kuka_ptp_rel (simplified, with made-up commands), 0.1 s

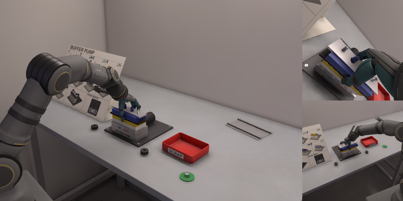R joints 15 30 41 93 -47 33 42, 576 149 932, 0 0 -100, 99 12 0, 52, tips 12 7 104, 17 71 105, 3 72 105. Torso joints 488. Base. Camera -79 -747 1459, 60 70 -38, 76 -65 0

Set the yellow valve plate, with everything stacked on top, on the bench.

PTP_REL {A1 0.92, A2 -0.96, A3 1.49, A4 -1.81, A5 2.25, A6 2.51, A7 -2.39}
GRIP(37.1)
